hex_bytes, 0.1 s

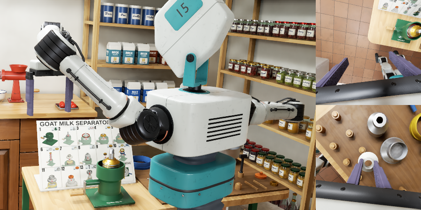R 270 595 1820, -15 99 7, 35 -1 94, 32. L -336 322 1371, 0 100 0, 73 0 69, 128. Base. Camera 1530, 2 20 98, 100 -8 0

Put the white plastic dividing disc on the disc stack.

8C47217CD800800800FF5800800800800800800000800800800
